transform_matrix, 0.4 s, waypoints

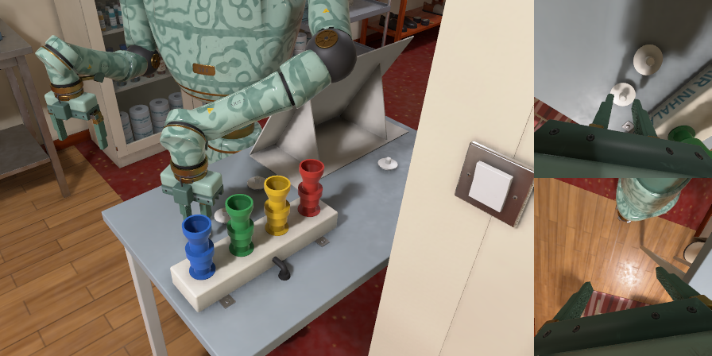R 332 -250 84, 0 0 -100, 0 100 0, 110. L 463 127 43, 0 1 -100, 3 100 1, 32. Base. Camera 1072 511 675, -75 -28 -60, -35 94 -1
right matrix: -1.000 0.000 -0.001 0.332 0.000 1.000 0.000 -0.250 0.001 0.000 -1.000 0.084; gripper: 0.110
left matrix: -1.000 0.026 0.001 0.463 0.026 1.000 0.006 0.127 0.000 0.006 -1.000 0.043; gripper: 0.032
base: 0.000 0.000 0.000

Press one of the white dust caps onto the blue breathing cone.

right matrix: -1.000 0.000 0.000 0.332 0.000 1.000 0.000 -0.250 0.000 0.000 -1.000 0.084
left matrix: -1.000 0.026 0.004 0.463 0.026 1.000 0.004 0.128 -0.004 0.004 -1.000 0.025
